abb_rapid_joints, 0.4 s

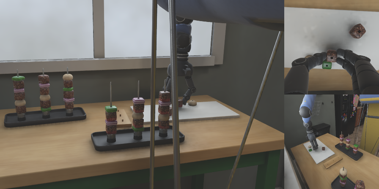R joints 83 30 -123 71 -52 5 54, 860 -302 48, 0 1 -100, 17 99 1, 26, tips 0 -25 177, 15 24 178, -15 24 178. Torso joints 945. Camera -246 346 414, 89 -38 -26, -39 -92 2
MoveAbsJ [82.5,30.1,-123.3,71.1,-52.3,4.8,54.2], vmax, fine, tool0;
g_MoveTo 26.3;
Set_thumb [0.0,-24.6,176.6];
Set_index [15.2,24.1,178.1];
Set_middle [-15.2,24.4,178.1];
Set_torso [944.8];

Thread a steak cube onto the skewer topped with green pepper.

MoveAbsJ [85.9,30.8,-121.8,79.2,-56.0,2.3,59.2], vmax, fine, tool0;
g_MoveTo 11.9;
Set_thumb [0.0,-16.0,173.8];
Set_index [15.2,19.1,176.6];
Set_middle [-15.2,17.7,176.3];
